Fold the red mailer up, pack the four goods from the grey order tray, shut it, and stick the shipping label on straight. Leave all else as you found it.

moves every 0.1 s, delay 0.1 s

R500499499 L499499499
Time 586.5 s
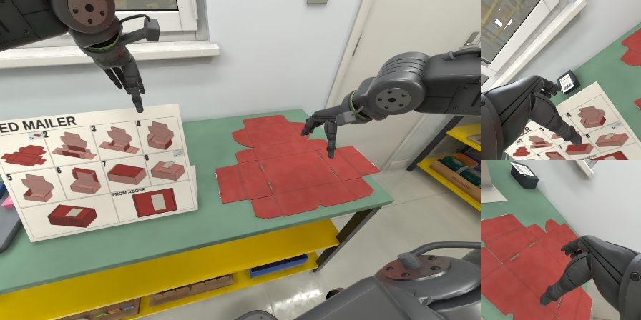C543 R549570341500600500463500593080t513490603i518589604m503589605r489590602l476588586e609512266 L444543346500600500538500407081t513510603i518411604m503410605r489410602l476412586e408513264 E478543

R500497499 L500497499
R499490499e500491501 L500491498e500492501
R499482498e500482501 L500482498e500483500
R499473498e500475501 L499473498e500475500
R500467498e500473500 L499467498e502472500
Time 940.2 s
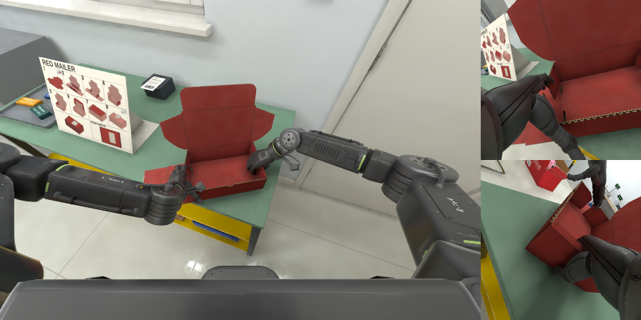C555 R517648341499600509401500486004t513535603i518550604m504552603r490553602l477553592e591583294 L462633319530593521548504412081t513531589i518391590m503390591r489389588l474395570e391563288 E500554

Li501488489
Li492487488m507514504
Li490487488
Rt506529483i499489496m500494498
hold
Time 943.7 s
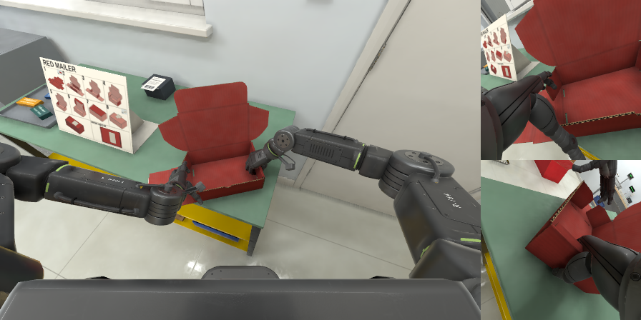C555 R516648342508599511401510487005t513533604i518550603m503553604r490554601l477553592e589582297 L462633319531593521548504413081t513531589i524379580m514406596r489389588l474395570e391563288 E500554

hold
Rt501512496i500497500
Rt500504499i500499500
Rt500499500i500501500m500501500r500501500l500501500
Rt500499500i500502500m500502500r500502500l500502500
Rt500499500i500503501m500503500r500503500l500503500
Rt500499500i500504502m500504501r500503500l500503500
R502507499t500494499i500508502m500507501r500504500l500506500
Rt500490500i500512503m500509502
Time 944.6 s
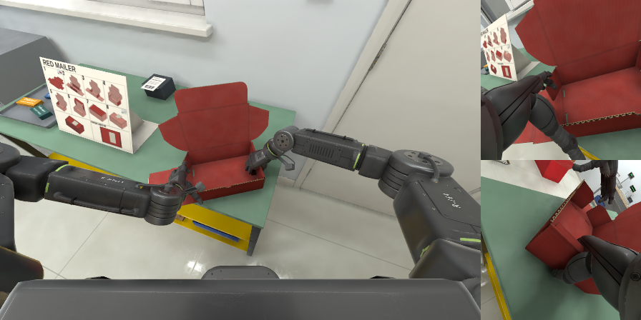C555 R516648342509599511401510487009t512530604i518550602m503554603r490557601l477555592e589582297 L462633319531593521548504412081t513531589i524379580m514406596r489389588l474395570e391563288 E500554

Rt500490500i500516504m500510502r500500501
Rt500494501i500518504m500510503
Ri500520504m500510503
Ri500522503m500510503
Ri500524503m500510503
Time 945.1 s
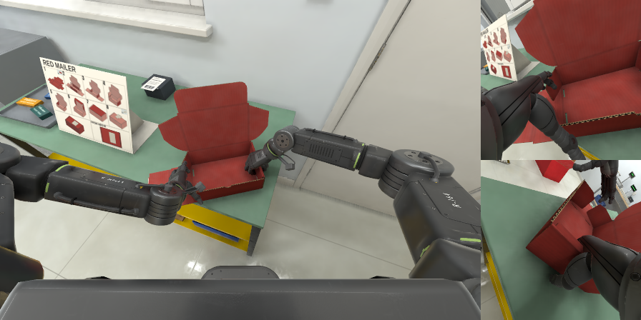C555 R517648342509599511401511487022t512520605i517552603m504558604r490558602l477560592e589581297 L462633319531593521548504413081t513531589i524379580m514406596r489389588l474395570e391563288 E500554

Ri500525503m500510503r500501500
Ri501526503
Ri501527502m499509503
R499510499500500499500i501527501
R499510499i501528500
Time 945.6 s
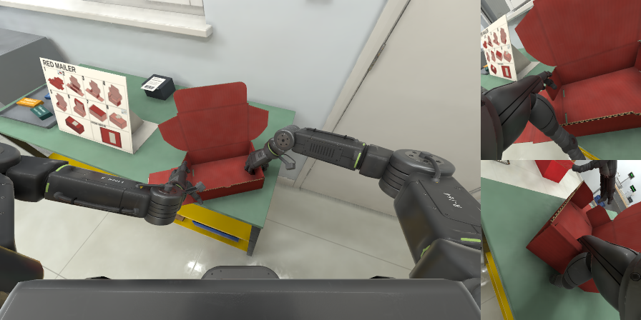C555 R517648342509599511401510487027t512520605i517556604m504563605r490559602l477560592e589581297 L462633319531593521548504413081t513531589i524379580m514406596r489389588l474395570e391563289 E500554

Ri501528500
Ri502529500m499506502
Rr500499499
Rm499505502
R499509498499500499500i502529499r499498499
R499507498499499500500m500504502
